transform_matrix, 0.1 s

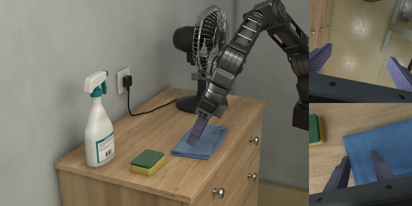R 623 -434 52, 11 -38 -92, -99 -8 -9, 41. L 534 -7 141, 0 0 -100, 0 100 0, 110. Camera 1678 6 584, -83 -45 -34, -47 88 -3
right matrix: 0.041 -0.993 0.112 0.623 -0.922 -0.081 -0.380 -0.434 0.386 -0.088 -0.918 0.052; gripper: 0.041
left matrix: -1.000 0.000 -0.002 0.534 0.000 1.000 0.002 -0.007 0.002 0.002 -1.000 0.141; gripper: 0.110

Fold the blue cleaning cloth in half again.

right matrix: 0.062 -0.995 0.084 0.624 -0.923 -0.089 -0.375 -0.434 0.381 -0.055 -0.923 0.042
left matrix: -1.000 0.000 -0.001 0.534 0.000 1.000 0.001 -0.006 0.001 0.001 -1.000 0.141
